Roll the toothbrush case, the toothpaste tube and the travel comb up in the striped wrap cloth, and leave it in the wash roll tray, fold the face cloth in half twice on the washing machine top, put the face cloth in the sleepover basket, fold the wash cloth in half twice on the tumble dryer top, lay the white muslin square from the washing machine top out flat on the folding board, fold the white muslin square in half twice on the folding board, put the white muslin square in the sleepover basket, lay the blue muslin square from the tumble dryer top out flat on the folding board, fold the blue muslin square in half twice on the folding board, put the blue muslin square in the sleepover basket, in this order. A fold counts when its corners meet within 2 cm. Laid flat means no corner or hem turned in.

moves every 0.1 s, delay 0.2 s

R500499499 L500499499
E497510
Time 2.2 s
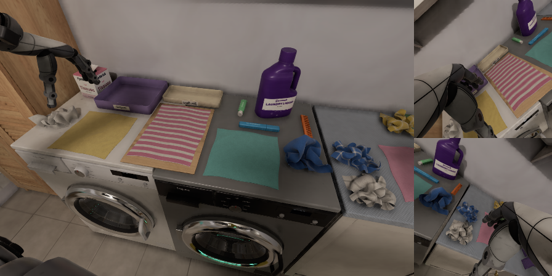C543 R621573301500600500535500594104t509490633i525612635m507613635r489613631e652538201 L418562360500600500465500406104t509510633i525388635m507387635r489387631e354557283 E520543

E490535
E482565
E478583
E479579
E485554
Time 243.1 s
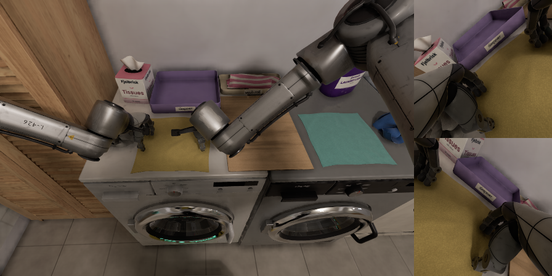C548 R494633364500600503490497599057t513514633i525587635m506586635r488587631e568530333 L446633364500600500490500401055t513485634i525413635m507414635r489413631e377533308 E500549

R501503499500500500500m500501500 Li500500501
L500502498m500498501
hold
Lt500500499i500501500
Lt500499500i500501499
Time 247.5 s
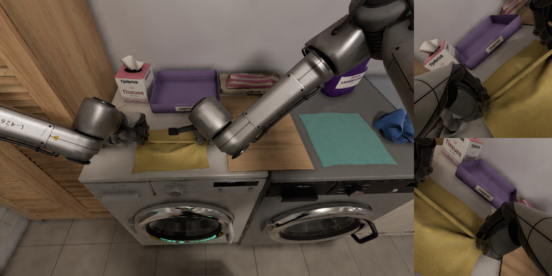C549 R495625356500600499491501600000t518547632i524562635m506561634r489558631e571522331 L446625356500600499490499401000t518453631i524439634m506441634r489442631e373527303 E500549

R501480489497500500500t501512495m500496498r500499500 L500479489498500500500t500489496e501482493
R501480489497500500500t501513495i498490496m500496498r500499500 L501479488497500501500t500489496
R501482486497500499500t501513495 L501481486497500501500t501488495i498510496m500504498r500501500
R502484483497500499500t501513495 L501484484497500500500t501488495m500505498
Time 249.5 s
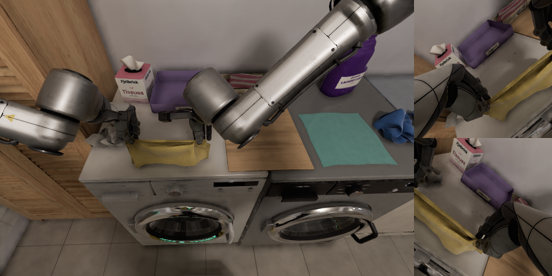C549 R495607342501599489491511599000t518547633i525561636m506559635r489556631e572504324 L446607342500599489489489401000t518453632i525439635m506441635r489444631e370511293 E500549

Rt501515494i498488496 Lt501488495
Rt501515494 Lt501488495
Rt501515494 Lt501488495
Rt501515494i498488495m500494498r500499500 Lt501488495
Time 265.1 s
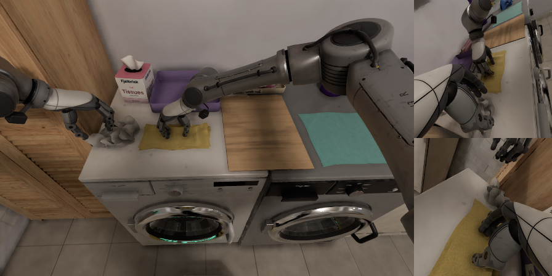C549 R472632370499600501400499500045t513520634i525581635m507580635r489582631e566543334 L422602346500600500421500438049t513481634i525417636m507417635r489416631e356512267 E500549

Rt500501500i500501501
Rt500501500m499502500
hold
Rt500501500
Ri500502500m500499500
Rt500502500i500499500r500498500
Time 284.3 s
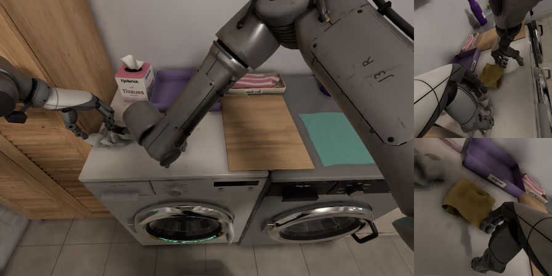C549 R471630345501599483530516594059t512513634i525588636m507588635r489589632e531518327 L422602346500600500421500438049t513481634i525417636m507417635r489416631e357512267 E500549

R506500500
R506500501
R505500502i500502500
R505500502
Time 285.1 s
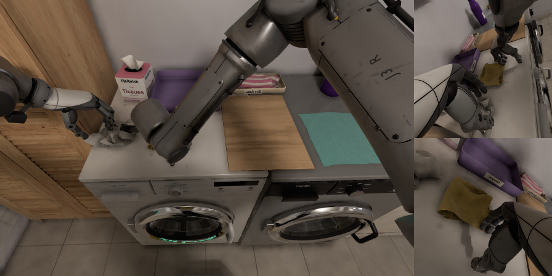C549 R475631347501599483530516594059t512513634i525588635m507588635r489589632e535518327 L422602346500600500421500438049t513481634i525417636m507417635r489416631e356512267 E500549

hold
hold
R501494499
R502488499500500499500
R504485498
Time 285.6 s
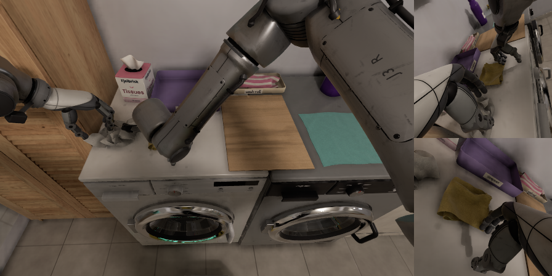C549 R476630347501599483530516594059t512513634i525588636m507588635r489589632e535518328 L422602346500600500421500438049t513481634i525417636m507417635r489416631e357512267 E500549

R507486497i500499500
R509486497
R509486497
R509487497
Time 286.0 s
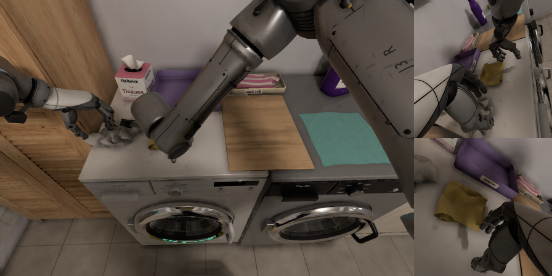C549 R477625347502599483530515594060t512513634i525590636m507588635r489589632e537513327 L422602346500600500421500438049t513481634i525417636m507417635r489416631e357512267 E500549

R508488497
R506492498
hold
R501499499
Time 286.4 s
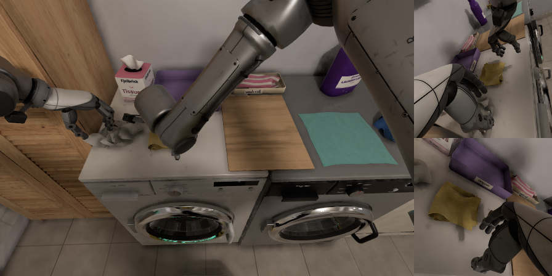C549 R480620346502599484530515594060t512513634i525589636m507588635r489589632e541509326 L422602346500600500421500438049t513481634i525417636m507417635r489416631e356512267 E500549

hold
hold
hold
R499501506502493501500e501502501
R498503513503486502500e505505503
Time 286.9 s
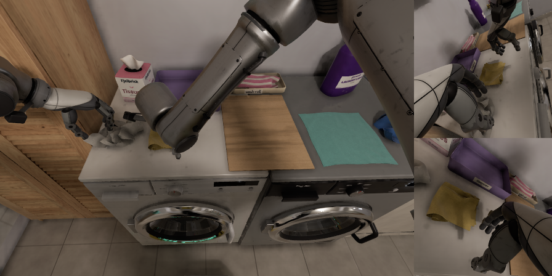C549 R481620346502599483530515594060t512513634i525589636m507588635r489589632e542508326 L422602346500600500421500438049t513481634i525417636m507417635r489416631e356512267 E500549

R497504516504483502500
R497504516504483502500
R497503516504483503500
R497503517504483503500
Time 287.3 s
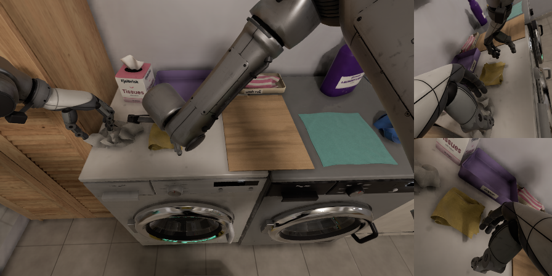C549 R479621351503599488511512599060t512513634i525589636m507588635r489589632e543510327 L422602346500600500421500438049t513481634i525417636m507417635r489416631e356512267 E500549

R497503517505483503500
R498504516505483502500e513512505
R497504516504483503500e512511504
R496504516504483503500
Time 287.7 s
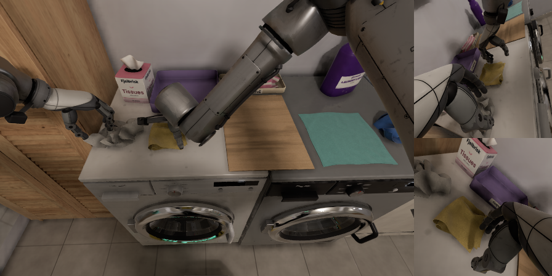C549 R477623359502600494486506599060t512513634i525589636m507588635r489589632e549514329 L422602346500600500421500438049t513481634i525417636m507417635r489416631e356512267 E500549

R497504516504483503500
R498503515504484503500
R500502510503490502500
hold
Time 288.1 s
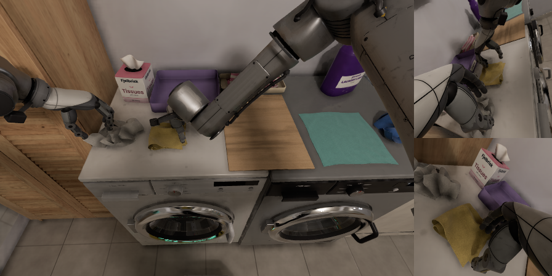C549 R475625366500600500462500593060t512513634i525589636m507588635r489589632e554518330 L422602346500600500421500438049t513481634i525417636m507417635r489416631e356512267 E500549

hold
hold
R501505500
R502511501501500501500
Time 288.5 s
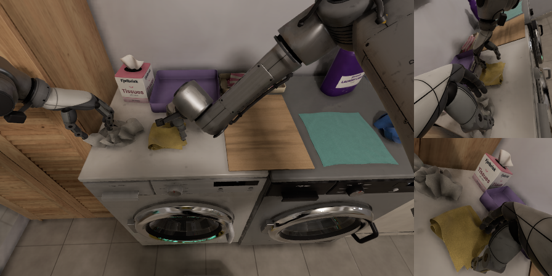C549 R475625368499600502457498590060t512513634i525589636m507588635r489589632e557521331 L422602346500600500421500438049t513481634i525417636m507417635r489416631e356512266 E500549

R502513501
R502512500502500501500e499514503
R501507499e498509502
hold
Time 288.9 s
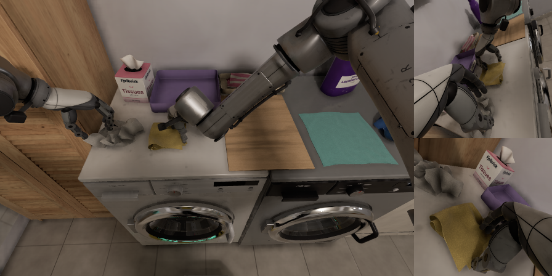C549 R475630369498600503457497590060t512513634i525589636m507588635r489589632e558525332 L422602346500600500421500438049t513481634i525417636m507417635r489416631e356512266 E500549

hold
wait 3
R501500499r500501499
R501502499
R501503499
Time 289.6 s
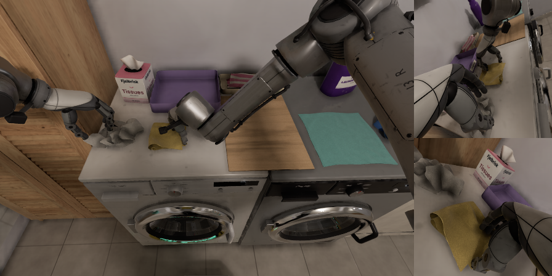C549 R475631369498600504457496590060t512513634i525589636m507588635r489589632e558527332 L422602346500600500421500438049t513481634i525417636m507417635r489416631e356512267 E500549

R501502499
hold
Rr500499501
Rm499501500
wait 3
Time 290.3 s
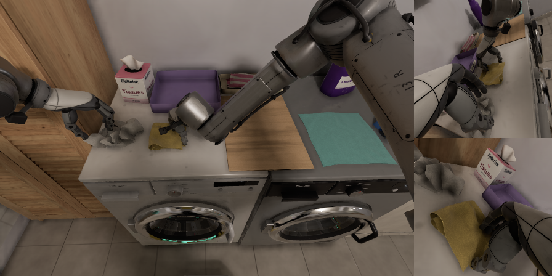C549 R475632369498600504457496590060t512513634i525589636m506589635r489589632e557528333 L422602346500600500421500438049t513481634i525417636m507417635r489416631e356512267 E500549

hold
R501501500500500500500t500498500i500501499m500502500r500502500
R501501500500501500500
R501501501500502500500t499497500i500503500m500504500r500503500
R501500501500503500500t499497500
R501500501t499496500i500503500m500504500r500502500
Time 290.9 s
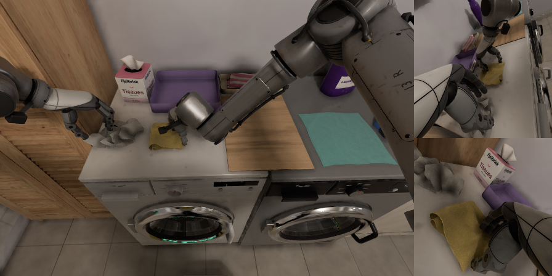C549 R475632369498600503458496591062t512512634i525590635m506590635r489591632e557528333 L422602346500600500421500438049t513481634i525417636m507417635r489416631e356512267 E500549

R501501501501502500500t499496501m500504501r500502500
R501501501501503500500t499495500i500503500m500505501r500503500
R501501501t499495500i500502500
R501501501500502501500t499494500i500503500m501505500r500503500
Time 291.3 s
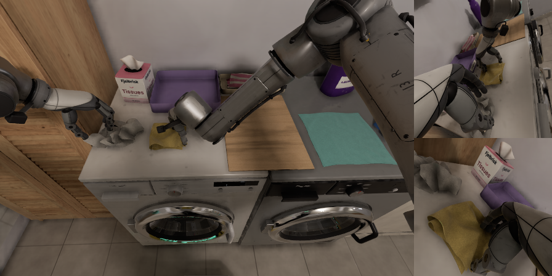C549 R475632370499600503461496592069t512509634i525593635m506594635r489593632e556528333 L422602346500600500421500438049t513481634i525417636m507417635r489416631e356512267 E500549

R502501501500503501500t499494500
R502501501
Rt499497499i500499500r500499500
Rt500504500i500496500m499498500r500496500
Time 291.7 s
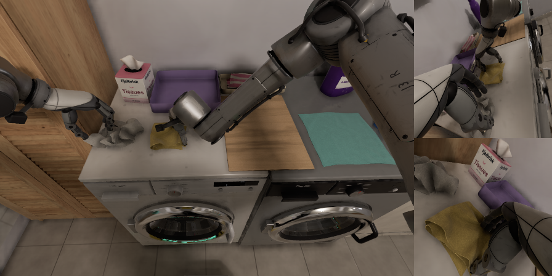C549 R475632371498600503464496593076t511505634i525596635m507598636r489597632e556528333 L422602346500600500421500438049t513481634i525417636m507417635r489416631e356512267 E500549

Rt500511500i499493500m499496499r500495500
Rt501516500i499491500m499494499r500495500
Rt500512500i500494500r500496500
Rt500507499i500496500m500495500r500494500
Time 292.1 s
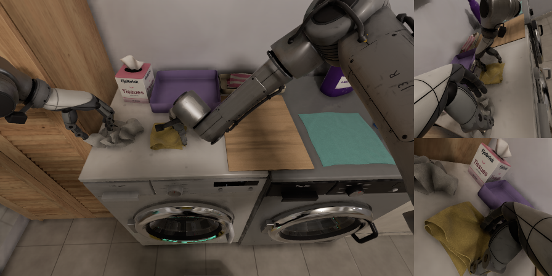C549 R475632371499600503464496593069t512508634i524591635m506596635r489592632e555528333 L422602346500600500421500438049t513481634i525417636m507417635r489416631e356512267 E500549

Rt500504500i500496500m500495501r500493500
Rt500502500i500497500m500495501r500493500
Rt500502500i500497500m500496500r500495500
Ri500498500m500496500r500496500
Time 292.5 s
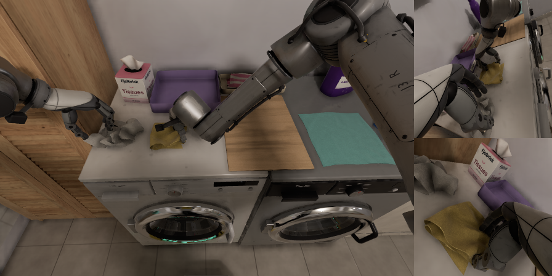C549 R475632371499600503464497593054t513517634i524584635m506589635r489585632e555528333 L422602346500600500421500438049t513481634i525417636m507417635r489416631e356512267 E500549

Rr500497500
Rr500497500
Ri500499500
Rm500499500r500498500
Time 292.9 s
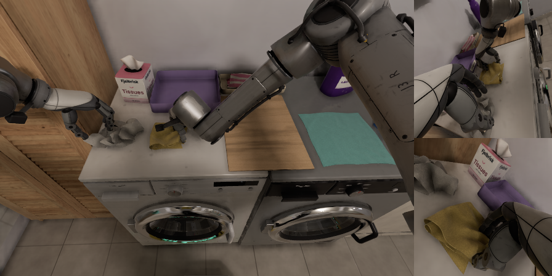C549 R475632371499600503464496593050t513517634i524582635m506585635r489580632e555528333 L422602346500600500421500438049t513481634i525417636m507417635r489416631e356512267 E500549

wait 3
R501492499
R502486498
R506483497m500499500r500499500
R510485495
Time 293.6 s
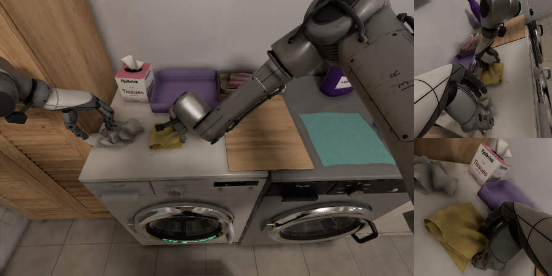C549 R475631371499600503464496593049t513518634i524582635m506584635r489578632e556527333 L422602346500600500421500438049t513481634i525417636m507417635r489416631e356512267 E500549

R512485494t499497500i501505500m500502500r500509500
R512485494t499493500i501509500m500506500r500511500e507484496
R513486494t498490500i500511500m500510500r500512500e507485496
R512487495t498490500i500510500m500510500r500512500e509487496
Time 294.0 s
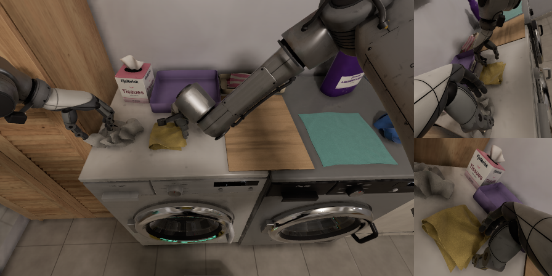C549 R478625370498600504464496593049t513518634i524582635m506584635r489579632e560522331 L422602346500600500421500438049t513481634i525417636m507417635r489416631e356512267 E500549

R508492496t499494500e506494498
R504496498e501500500
hold
hold
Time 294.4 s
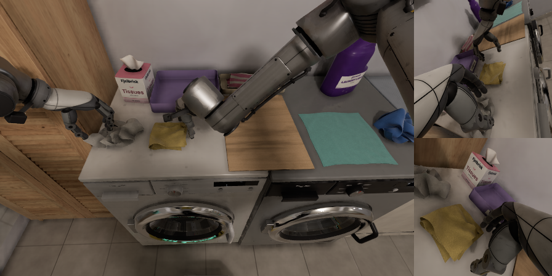C549 R483620368498600504464496593073t511507634i525595635m506595635r489595632e564517330 L422602346500600500421500438049t513481634i525417636m507417635r489416631e356512267 E500549

R500501495499508500500t500502500i500498500m500498500r500499500
R499502491499516500500t501505500i500495500m500495500r500496500
R498502489499519499500t501505500i500495500r500492500e477499500
R498502489499519499500t501506500i500494500m500494500r500490500e475498499
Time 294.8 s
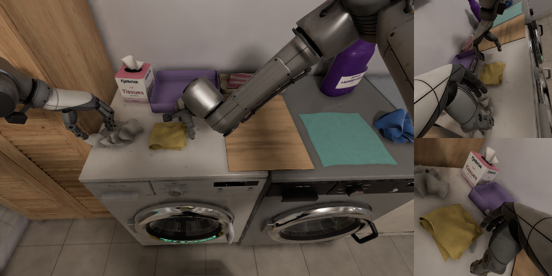C549 R483620367498600503468497595073t511506634i525596635m506596635r489596632e563517330 L422602346500600500421500438049t513481634i525417636m507417635r489416631e356512267 E500549

R498502489499519499500t501507500i500493500m500493500r500489500e476499499
R499502489499519499500t501509500i500491500m500491500r500495500e477501499
R499503491499519499500t502510500i500490500m500490500r500495500e477502499
R499504492499519499500t500502500i500498500m500499500
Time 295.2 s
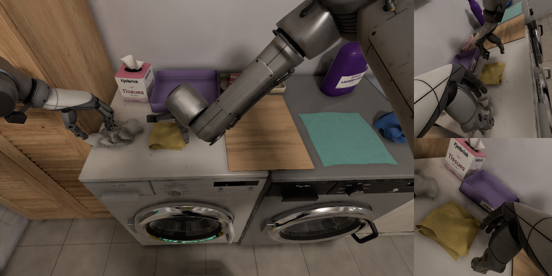C549 R482621363499600501496499600058t513514634i525588635m506588635r489585632e554516330 L422602346500600500421500438049t513481634i525417636m507417635r489416631e356512267 E500549

R498505494500519500500t500508499i499495500m500498500r500494499
R499505495500519500500t500499500i500498500m500498500r500497499
R499506495500519499500t500503500i500495500m500495500r500495500
R499505495500519499500t500502501i500495500m500495500r500496500
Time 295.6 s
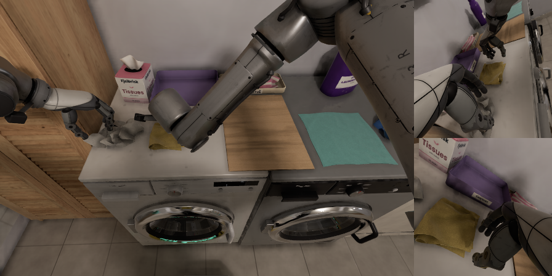C549 R481623360500600500523500597044t514522634i525580635m506582635r489580632e546518330 L422602346500600500421500438049t513481634i525417636m507417635r489416631e356512267 E500549

R499505495500519500500i500495500m500495500r500495500e480508498
R499505496500517500500t501504500i500495500m500495500r500496500
R500503497500511499500t500502500i500499500m501500500
Rt501508498i500496499m500499499r500499500
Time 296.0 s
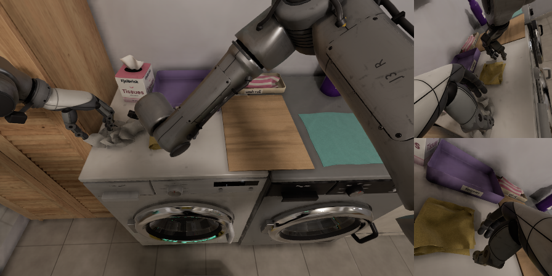C549 R480626358500600500550500587034t514525634i525574635m506576635r489574631e539521329 L422602346500600500421500438049t513481634i525417636m507417635r489416631e356512267 E500549

Rt500501500i500499500m500499500
Rt500501500m500499500
Rt500506499i500497499m500498500
Rt500500501i500501500m500499500
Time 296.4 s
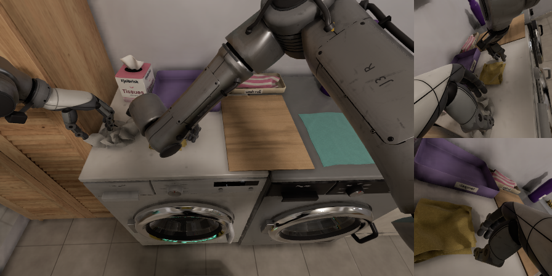C549 R480627358501600499558500581025t515531634i525570635m506573635r489572631e536523329 L422602346500600500421500438049t513481634i525417636m507417635r489416631e357512267 E500549

Rt500502500i500499500
R500499500t499497501i500502501
Rt500499500m500499500
hold
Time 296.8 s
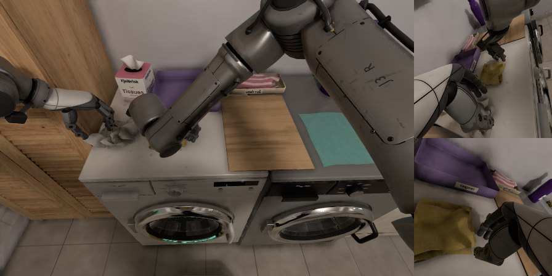C549 R480627358501600499558500582024t515531634i525570635m506572635r489572631e536523329 L422602346500600500421500438049t513481634i525417636m507417635r489416631e357512267 E500549

hold
R501504499
R500509500
R500511500
R500509500e503517504
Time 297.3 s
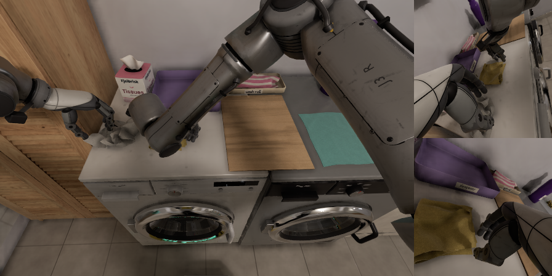C549 R480628358501600499558500582024t515530634i525571636m506571635r489572631e536523329 L422602346500600500421500438049t513481634i525417636m507417635r489416631e356512267 E500549

R501505500e503513503
hold
hold
hold
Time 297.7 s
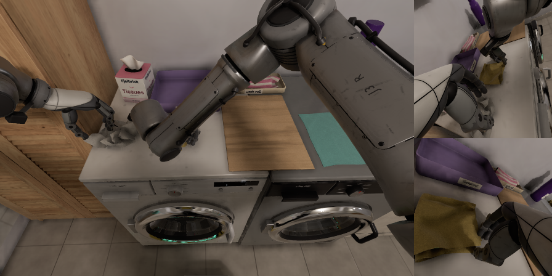C549 R480632359501600499558500582024t515530634i525571636m506571635r489572631e536528330 L422602346500600500421500438049t513481634i525417636m507417635r489416631e356512267 E500549

hold
R501501499
R501502499
R501503499
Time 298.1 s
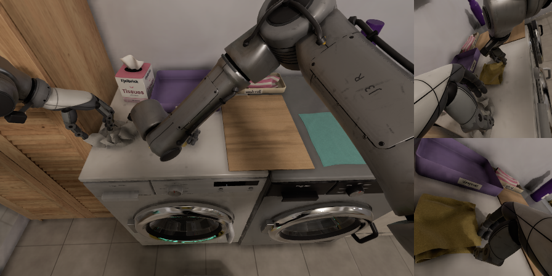C549 R480632359501600500558500582024t515530634i525571636m506571635r489572631e536528330 L422602346500600500421500438049t513481634i525417636m507417635r489416631e356512267 E500549

R501504499
R501503498i501501500
R501502498i501502500
hold
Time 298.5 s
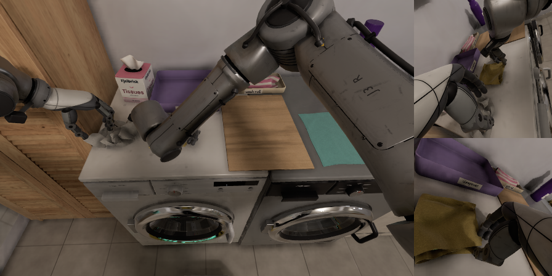C548 R480632359501600500558499582024t515530634i525570635m506571635r489572631e536529330 L422602346500600500421500438049t513481634i525417636m507417635r489416631e356512267 E500549

hold
Ri500502501
hold
Ri500502501
hold
Ri501503501
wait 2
R500502499501500500500
R499502499502500499500
hold
R500502499501500499500
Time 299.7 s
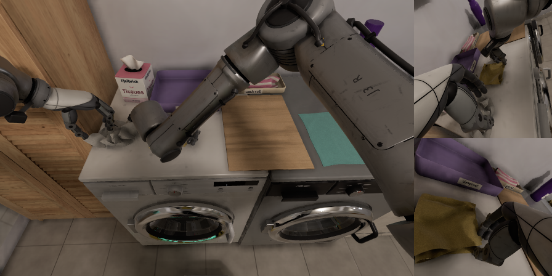C549 R479632359501600501558499582024t515530634i525571635m506571635r489572631e535529330 L422602346500600500421500438049t513481634i525417636m507417635r489416631e356512267 E500549

R500502499501500499500
hold
Rt500499500
hold
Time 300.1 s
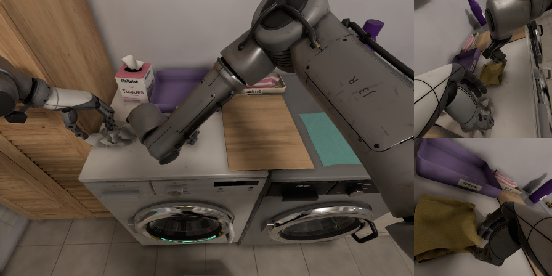C549 R479632359502600503558496582025t515531634i525572636m506571635r489572631e534529330 L422602346500600500421500438049t513481634i525417636m507417635r489416631e356512267 E500549

Ri500501500
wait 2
R501502498500499500500i499500500m500501500r500498500
R500502498500497500500t500506499i499496499m500499500r500495500
R500501497500495500500t501513497i499491498m500496499
R500501497500495500500t502519494i499489497m500495498
R500501497500495500500t501515495i499491497m500495498r500498500
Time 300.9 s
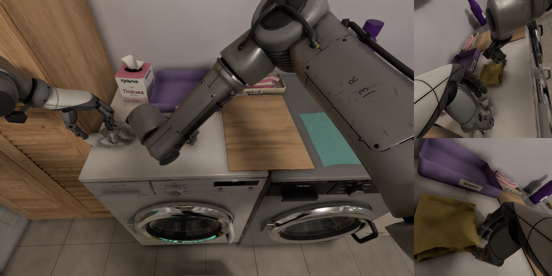C549 R479632359503600503556496583024t515532634i524571635m506571635r489569631e534529330 L422602346500600500421500438049t513481634i525417636m507417635r489416631e356512267 E500549

R499501496500495500500t500509497m500496499r500497500
R500501496500495500500t499505499i500496499
R500501496500495500500t499505498
R500501497500496500500t499505498i500494499m500498500r500498500
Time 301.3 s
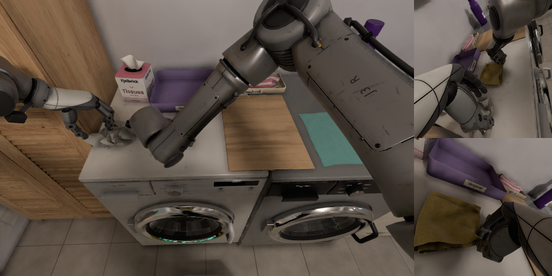C549 R478633358503600503550496587001t518547630i524563633m506565633r489565631e535529330 L422602346500600500421500438049t513481634i525417636m507417635r489416631e356512267 E500549

R500501498t499505498
Rt499506498
Rt499507498i499493498m500498500r500498500
Rt500507498
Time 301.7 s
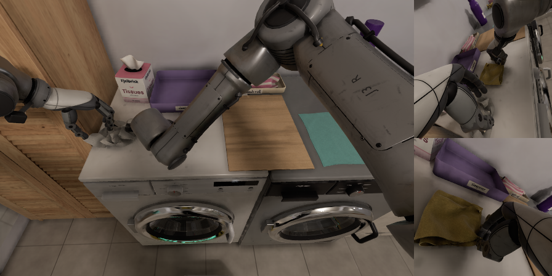C549 R478633357503600504545495589000t518547630i524562634m506562633r489562631e535528330 L422602346500600500421500438049t513481634i525417636m507417635r489416631e356512267 E500549

Rt500508497
R501498499t500508497i499492498m500499500r500499500
R501497499t500508497m500499500r500499500e505505502
R501496499t500508497e507508503
R501494499t500507498r500498500e508507503
R501494499t500506498i499493498e506505502
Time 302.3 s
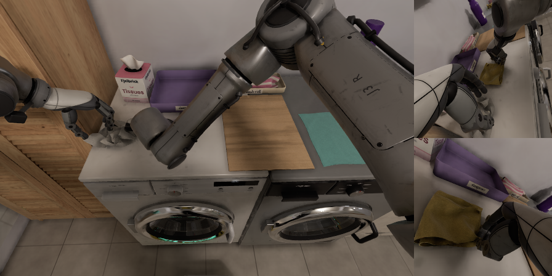C549 R478632357503600504545495589000t518547631i524562634m506560633r489560631e536529330 L422602346500600500421500438049t513481634i525417636m507417635r489416631e357512267 E500549

Rt499504499i499494499m500500501
Rt499503500i500495499
R501499499t499502500r500499500
Rt499500500i500497499
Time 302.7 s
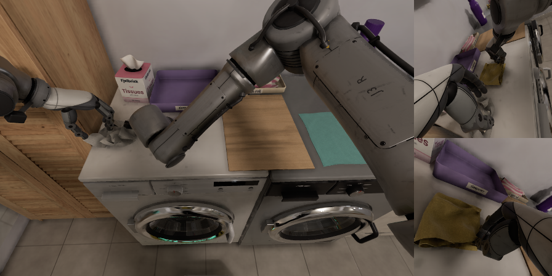C549 R478630357502600504545496589000t518547631i524562635m506560633r489559631e538530331 L422602346500600500421500438049t513481634i525417636m507417635r489416631e356512267 E500549

Rt499499500r500498500
Rt499498501i499498500m500501501r500499500
R500498497t499495501i500501500m500503501r500504500
R499498496t499492501i500504500m500505501r500508500
R499498495t498489501i501509500m500508500r500508499
R500498495t499495501i500504501m500502501r500505500
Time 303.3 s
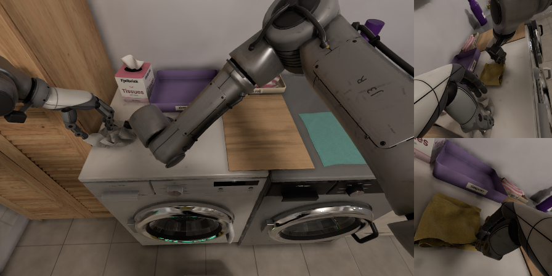C549 R478630357503600504545496589002t517543633i524560635m506561635r489558631e538530331 L422602346500600500421500438049t513481634i525417636m507417635r489416631e356512267 E500549

R500498495t499495500i500504500m500504500r500506500
R499498496i500502500
R499498496t499494500i500506500m500506500r500507500
R500498496t499492500i500509500m500508500r500508500
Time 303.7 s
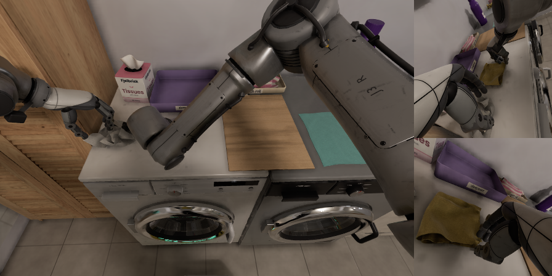C549 R477630355503600504545496589017t516534634i525567635m506567636r489567631e538530331 L422602346500600500421500438049t513481634i525417636m507417635r489416631e356512267 E500549

Ri500507500
Rm500504500
hold
hold
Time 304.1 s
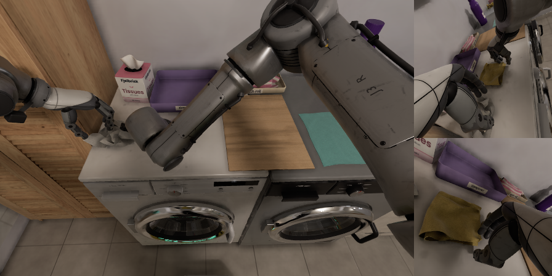C549 R477629354503600504545496589033t515526634i525575635m506575635r489576631e538530331 L422602346500600500421500438049t513481634i525417636m507417635r489416631e356512267 E500549

R500490499t499497500i500503500m500503500r500503500
R500482499501499501500t500498500i500502500m500502500r500502500
R504481500500494501500t499495500i500505500m500505500r500505500
R510486502499489500500t500498500i500501500m500501500r500502500
